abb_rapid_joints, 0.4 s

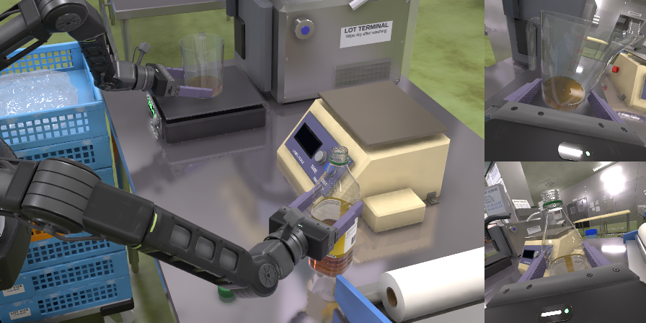R joints 47 54 22 76 83 53 35, 744 -327 157, 84 55 1, 55 -84 0, 79. L joints -31 62 -66 120 164 63 39, 657 352 101, 95 9 -31, 9 -100 0, 110. Torso joints 532. Camera 270 -1213 895, 26 80 -55, 95 -32 -1
T_ROB_R: MoveAbsJ [46.7,54.5,22.3,76.3,83.4,52.9,34.8], vmax, fine, tool0;
T_ROB_R: g_MoveTo 78.6;
T_ROB_L: MoveAbsJ [-31.0,62.0,-65.6,120.3,163.9,63.2,38.8], vmax, fine, tool0;
T_ROB_L: g_MoveTo 110.0;
Set_torso [531.6];

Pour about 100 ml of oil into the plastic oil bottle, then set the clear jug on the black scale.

T_ROB_R: MoveAbsJ [46.7,54.5,22.3,76.3,83.4,52.8,34.8], vmax, fine, tool0;
T_ROB_R: g_MoveTo 75.2;
T_ROB_L: MoveAbsJ [-32.0,60.6,-66.1,125.5,163.8,66.8,37.1], vmax, fine, tool0;
